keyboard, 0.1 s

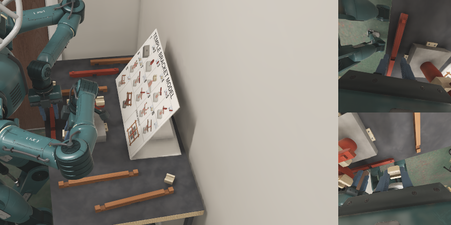R -204 1211 1001, -30 95 -5, 16 0 -99, 30. L -293 1293 1145, 12 99 -8, 97 -10 20, 34. Base. Camera 2200, 8 73 68, 99 -11 0

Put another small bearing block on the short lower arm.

R> d7 r12 w17 x6
